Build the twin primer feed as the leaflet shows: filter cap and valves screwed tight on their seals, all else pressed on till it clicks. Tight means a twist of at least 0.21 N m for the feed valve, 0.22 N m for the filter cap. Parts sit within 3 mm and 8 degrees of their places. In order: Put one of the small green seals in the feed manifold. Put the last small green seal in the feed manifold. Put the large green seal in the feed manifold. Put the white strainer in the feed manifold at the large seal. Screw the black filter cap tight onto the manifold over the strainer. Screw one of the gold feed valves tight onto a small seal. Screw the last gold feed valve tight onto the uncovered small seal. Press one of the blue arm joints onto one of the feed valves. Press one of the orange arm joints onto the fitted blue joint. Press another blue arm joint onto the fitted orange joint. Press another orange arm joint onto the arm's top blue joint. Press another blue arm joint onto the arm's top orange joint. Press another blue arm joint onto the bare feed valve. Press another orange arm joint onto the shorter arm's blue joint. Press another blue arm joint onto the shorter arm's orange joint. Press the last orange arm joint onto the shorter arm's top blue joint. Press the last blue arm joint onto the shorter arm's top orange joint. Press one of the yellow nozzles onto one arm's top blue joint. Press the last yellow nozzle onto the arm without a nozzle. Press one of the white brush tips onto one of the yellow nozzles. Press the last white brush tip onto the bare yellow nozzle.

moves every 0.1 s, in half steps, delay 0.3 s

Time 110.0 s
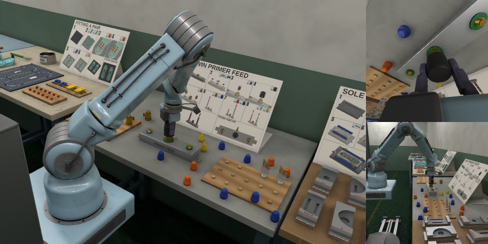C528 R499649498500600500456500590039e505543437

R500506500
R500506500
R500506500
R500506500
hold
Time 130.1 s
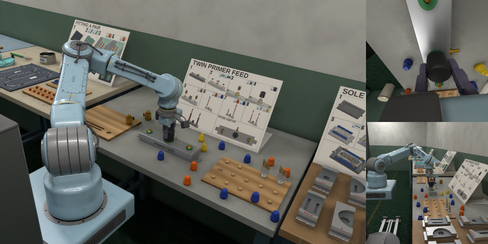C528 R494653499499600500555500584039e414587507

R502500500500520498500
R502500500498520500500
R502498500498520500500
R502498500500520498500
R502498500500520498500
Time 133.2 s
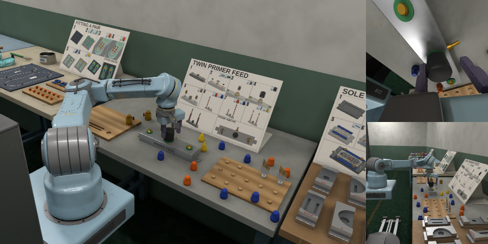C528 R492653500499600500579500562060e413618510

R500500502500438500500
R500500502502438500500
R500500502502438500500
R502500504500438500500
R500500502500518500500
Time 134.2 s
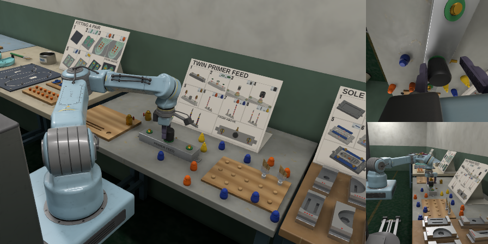C528 R492653499500600500522500598060e411607509

R500500500500532500500
R500500500500538500500
R500500500500538500500
R500502500500538500500
R500500500500536500500
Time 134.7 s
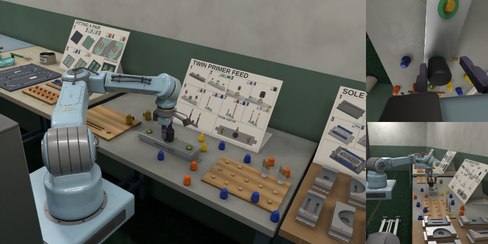C528 R492653499500600500537500593060e412610510

R500500500500522500500
hold
hold
hold
R500500500500500500460
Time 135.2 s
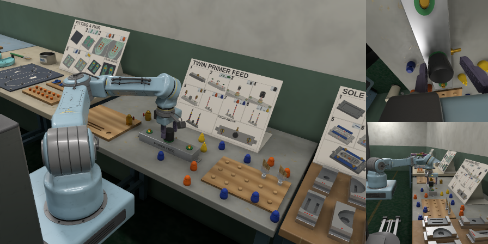C528 R492653499500600500561500579060e412614510

R500500500500500500460
R500500500500500500460
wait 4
R500500500500500500460
R500500498498500500460
R498500496498500500490
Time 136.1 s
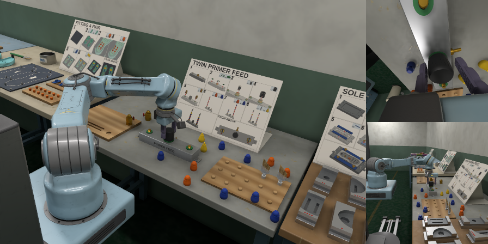C528 R492653499500600500561500579045e412614510

R500500498500500502490
R500500498500500502490
hold
hold
hold
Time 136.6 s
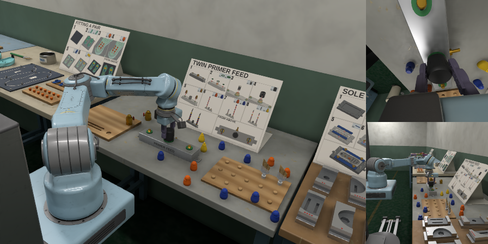C528 R492653499499600501561500579039e413613510

R500500500
hold
hold
R500500500500500500500
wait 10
R500500500500512500500
R500500500500532500500
R502500498500544500500
R502500496500538498500
R505500494498520498500
R500500498500498500500
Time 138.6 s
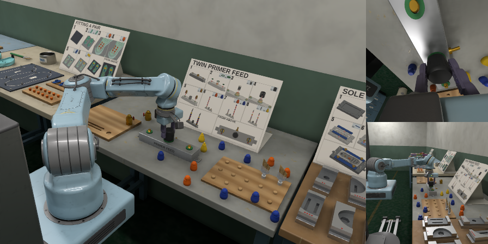C528 R492653500499600501572500570039e413615510

hold
hold
hold
hold
R500500500500500500520
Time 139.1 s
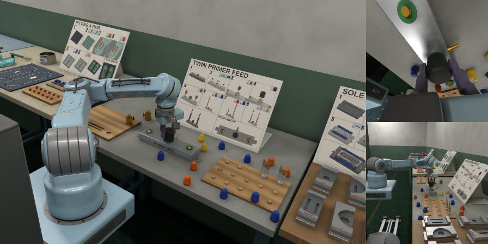C528 R492653500499600501577500563039e413618510

hold
hold
hold
hold
hold
hold
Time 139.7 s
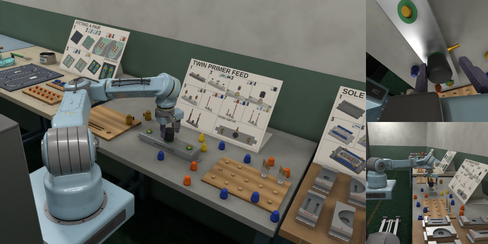C528 R492653500499600501577500563059e412618510

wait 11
R500500500500498500500
hold
R500500500500498500500
R500500500500498500500
hold
hold
hold
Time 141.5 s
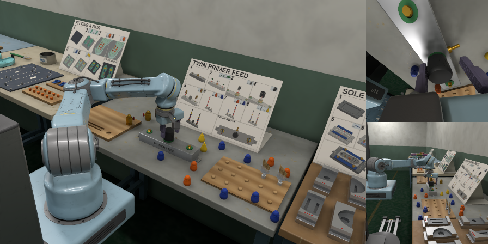C528 R492653500500600501576500564059e412618510

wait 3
R502500500500500500460
R502500500500500500460
R500500500500500500460
R500500500500500500460
R500500500500500500460
R500500500
hold
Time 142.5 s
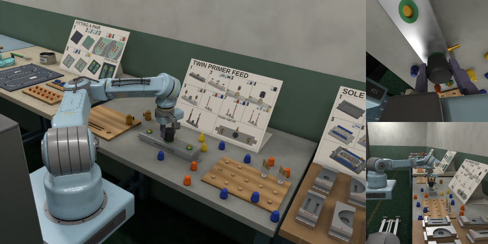C528 R492653500499600501576500565040e412618510

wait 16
R500500500500500500520
hold
hold
hold
hold
hold
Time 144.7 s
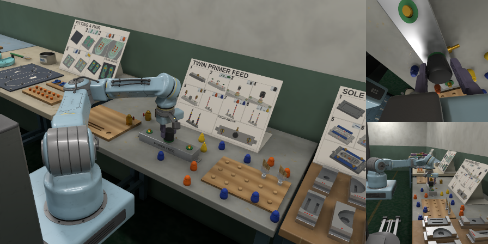C528 R492653500500600501576500565048e412618510

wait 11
R500500500500492500500
R500500500500470500500
R500500500500452500500
R502500502500444500500
R502500502500444500500
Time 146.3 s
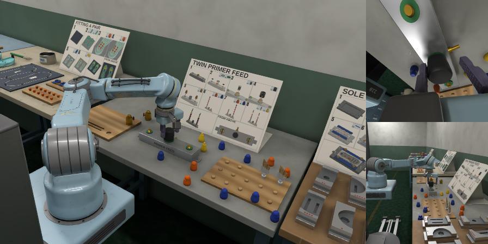C528 R492653500500600501573500568059e412617510

R500500502500442500500
R500500502500442500500
R502500502502444500500
R502500502502444500500
R502500502498516500500
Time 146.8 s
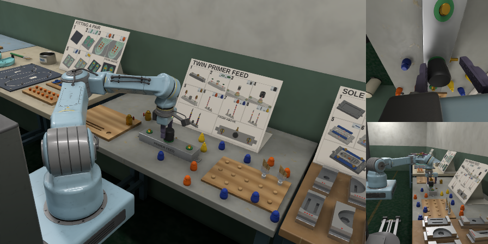C528 R491653499499600500529500596059e411609509

hold
hold
hold
hold
R502500502500516500500
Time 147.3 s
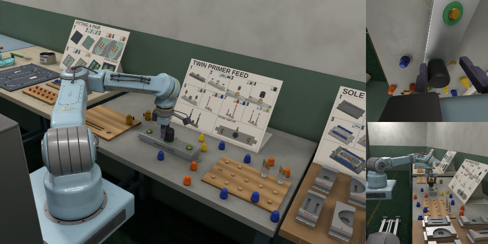C528 R491653499499600500521501598059e411607509

R502500502500532500500
R502500500500538500500
R502500500500540500500
R500502500500540500500
R498502500500536500500
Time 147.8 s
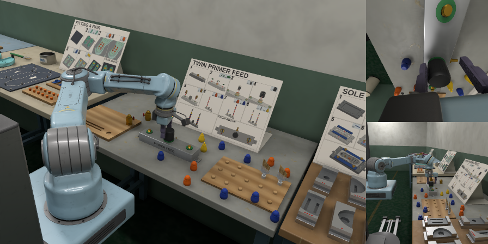C528 R491653500499600500536501593059e411608509

R500500500500522500500
hold
R500500500
hold
R500500500500500500460
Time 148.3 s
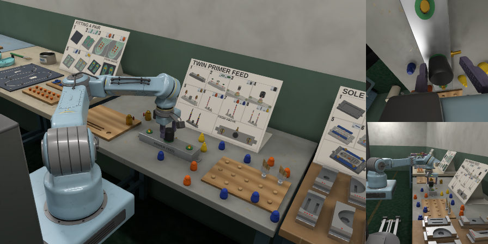C528 R491653500499600500560500580059e411613510

R500500500500500500460
R500500500500500500460
R500500500500500500460
R498500498500500500460
R498500496
R500500498
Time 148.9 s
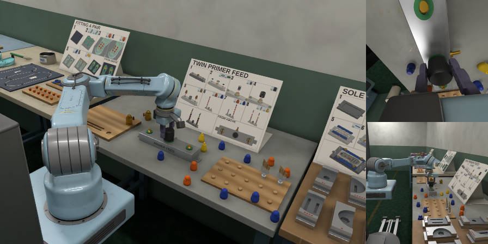C528 R491653500499600500560500580039e412613510

hold
hold
R500500500
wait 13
R500500500500504500500
R500500500500512500500
R500500498500518500500
R500500498500520500500
R500500500498520500500
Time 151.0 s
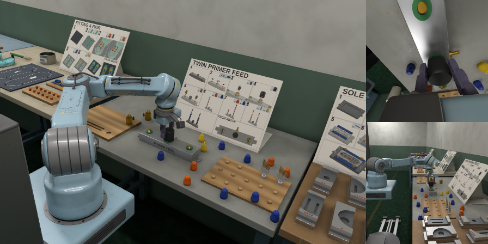C528 R491653500499600501562500579039e412613510

R500500498498520500500
R500500498500516500500
R500500500498512500500
R500500498498510500500
R500500498500508500500
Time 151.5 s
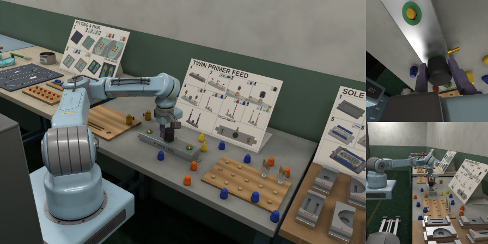C528 R491653501499600501574500567039e412616510

R500500500500506500500
R500500500500506500500
R500500500500508500500
R500500498500508500500
R500500500498506500500
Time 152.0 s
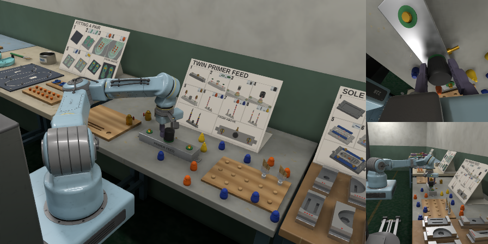C528 R491653501499600501578500562039e412618510

R500498500498510500500
R500498500500514500500
R500498500500518500500
R500498498500520500500
R498500498498520500500
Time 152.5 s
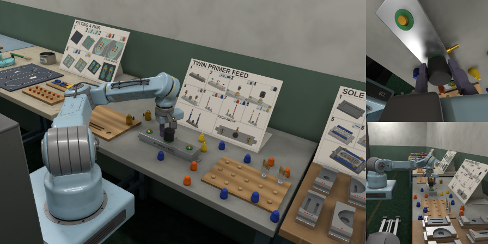C528 R491653502499600501584500555039e413625509

R498500500498520500500
R498500498498516500500
hold
hold
R500500500500500500521
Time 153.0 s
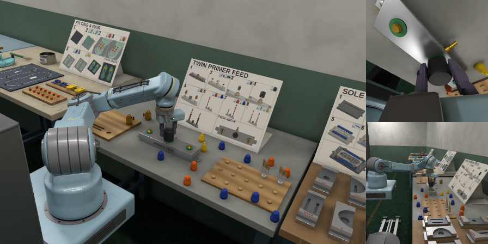C528 R491653503499600501591500541039e415632509

hold
hold
R500500500
hold
hold
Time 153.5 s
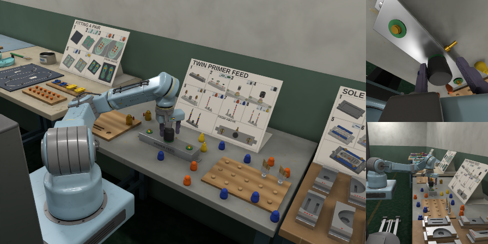C528 R491653503499600501592500540059e416633508

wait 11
R500500500500486500500
R500500500500462500500
R500500500500446500500
R500500500500440500500
R502500502500440500500
R502500500500440500500
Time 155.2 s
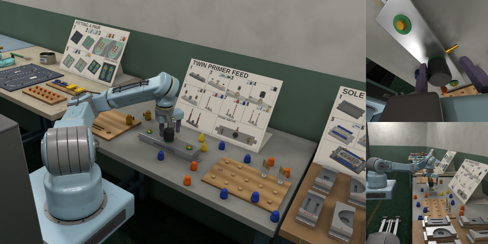C528 R491653503499600501583500556060e415632509

R502500500500440500500
R502500500500440500500
R504500502500440500500
R502500500500524500500
hold
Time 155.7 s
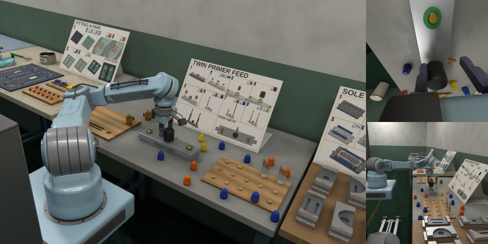C528 R490653502499600500535500594060e412623509

hold
hold
hold
R502500500500516500500
R502500500500532500500
R502500500500538500500
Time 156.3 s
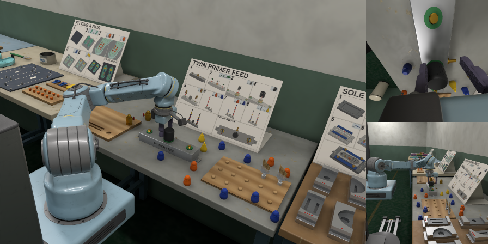C528 R490653502499600500544500590060e412624509

R502500500500540500500
R500500500500538500500
R500502500500536500500
R500502500500522500500
R500500500
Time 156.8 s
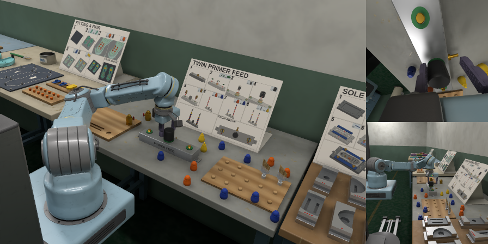C528 R490653502499600501566500575060e413628509

hold
hold
R500500500500500500460
R500500500500500500460
R500500500500500500460
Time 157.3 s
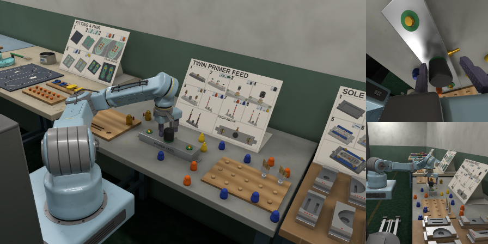C528 R490653502499600501578500563060e414630509

R500500500500500500460
R500500498498500500461
R498500496
R500500496
R500500498
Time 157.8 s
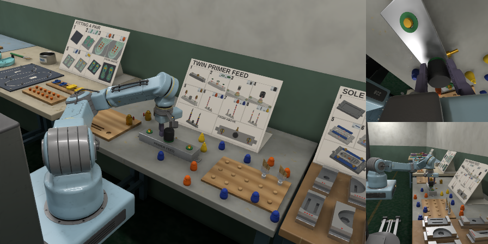C528 R490653503500600501578500563035e414630509

hold
R500500498500500500500
hold
R500500500
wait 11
R500500500500512500500
R500500500500530500500
R500500498500542500500
R500500496500536500500
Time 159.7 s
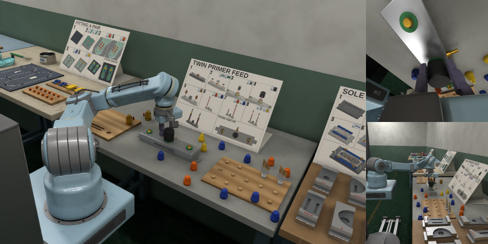C528 R490653503500600501578500563035e414630509

R499500492500520500500
R498498496500492500500
R498498496
hold
hold
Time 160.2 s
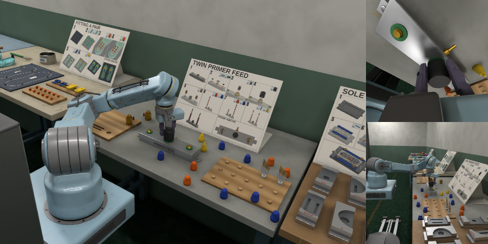C528 R491653504500600501590500544035e415633508

hold
R500500500500500500525
hold
hold
hold
hold
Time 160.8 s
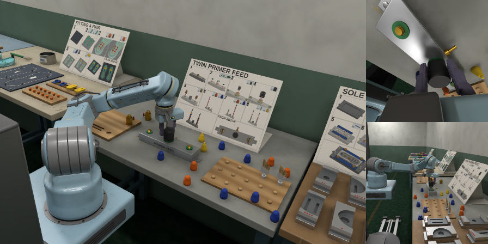C528 R490653504499600501588500548040e415632508

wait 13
R500500500500498500500
hold
R500500500500498500500
R500500500500498500500
hold
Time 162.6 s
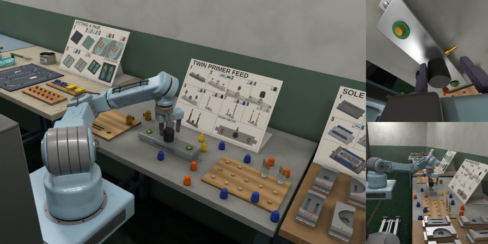C528 R490653504500600501588500548060e415632508

hold
R502500500
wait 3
R500500500500500500460
R500500500500500500460
R502500500500500500460
R502500500500500500460
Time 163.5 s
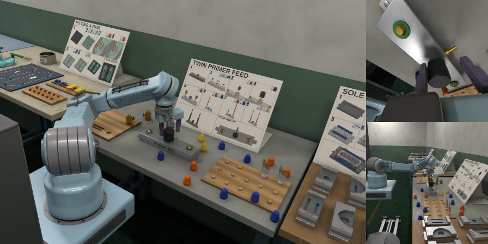C528 R490653504500600501587500549060e415632508

R500500500500500500463
hold
hold
hold
hold
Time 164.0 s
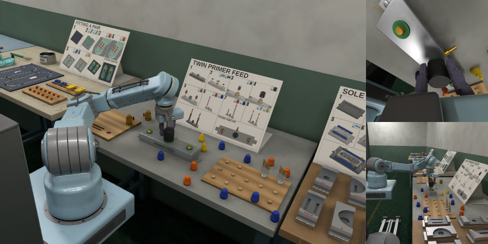C528 R490653504500600501587500549035e415632508

hold
hold
hold
hold
hold
R500500500
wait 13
R500500500500500500521
hold
hold
hold
hold
hold
R498500500
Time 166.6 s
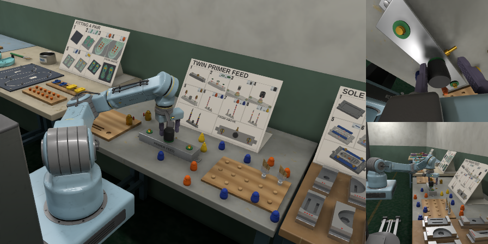C528 R490653504500600501587500549056e415632508

R494500497
R491500491
R495500486498500500500
R504498482
R508498483
R507498485500494500500
R505500488500480500500
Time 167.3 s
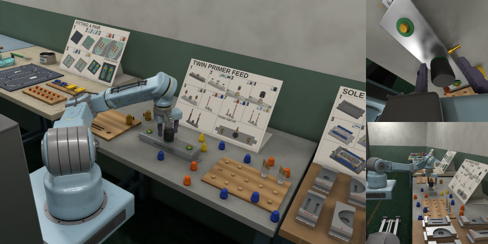C528 R489653502500600501587500549056e414632508

R505500490500468500500
R507500493500462500500
R507500493500460500500
R507500495500460500500
R507500495500462500500
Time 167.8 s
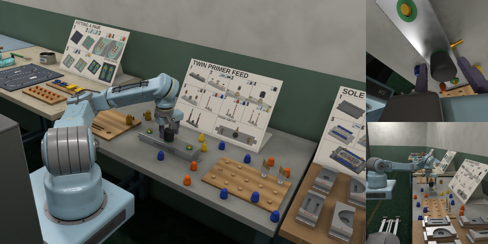C528 R491653498500600500577500563056e415629509

R509500495500462500500
R509500495500462500500
R509500495500462500500
R508500497500462500500
R508500497500462500500
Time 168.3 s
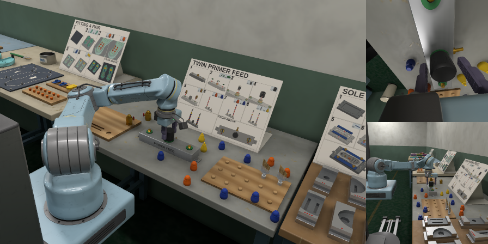C528 R493653497499600500552500585056e416624510

R510500497500460498500
R510498499500460498500
R510500499500462500500
R510500499500462500500
R508500501500462500500
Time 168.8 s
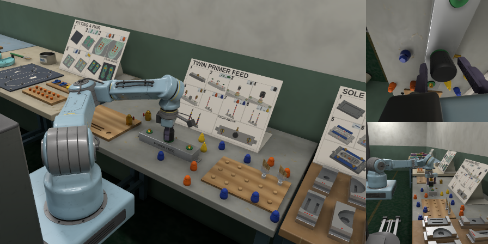C528 R495653496500600500518500598056e417619511

R508500501500462500500
R510500501500462500500
R510500503500460500500
R508500505500462500500
R508500505500462500500
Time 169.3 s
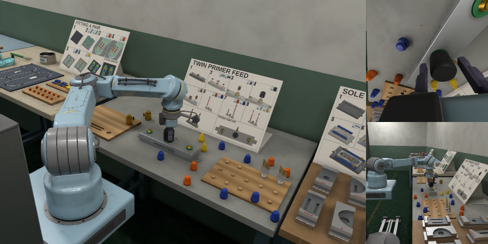C528 R498653496500600500481500598056e418613511

R510498503500462500500
R508498505500462500500e506484501
R508500505500460500500
R507500507500460500500
R507500507500462500500
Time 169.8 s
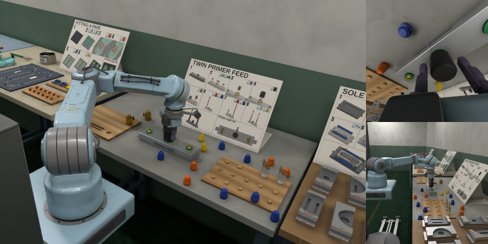C528 R500653497500600500444500583056e420606511

R505500507500462500500
R505500507500462500500
R503498508500462500500
R503500508500466500500
R501500506500480500500
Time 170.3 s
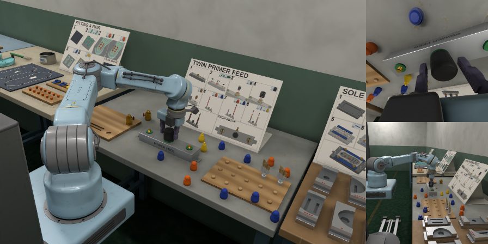C528 R502653499500600500418500557056e422600511

hold
hold
hold
R500500498e503468494
Re505436486
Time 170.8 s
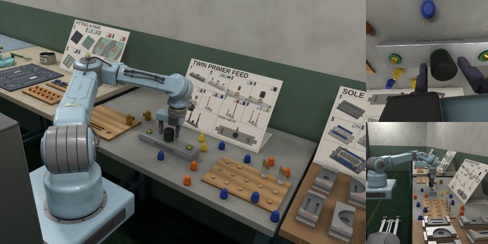C528 R503653500500600500408500539056e422597511

Re510422483
Re514422481
Re518422478
Re520428476
Re525428472
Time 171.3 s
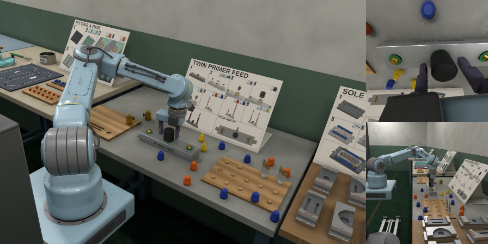C528 R503653500500600500408500540056e423587508

Re527432470
Re531434467
Re533438467
Re537440465
Re539446465
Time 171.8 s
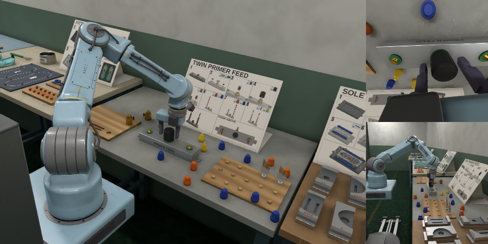C528 R503653500500600500408500540056e429567501

R500500500e539452463
Re539456463
Re539460463
Re539464465
Re541468466
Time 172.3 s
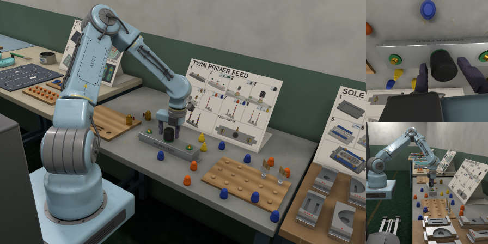C528 R503653500500600500408500540056e439551492

Re541472466
Re539476467
Re537478469
Re537480469
Re537484471
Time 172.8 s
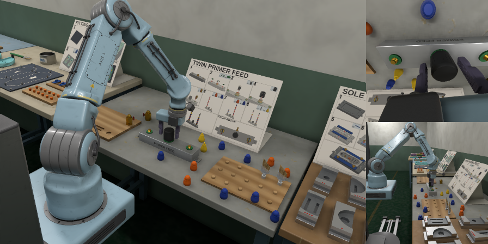C528 R503653500500600500408500540056e450542483

Re533486471
hold
hold
hold
hold
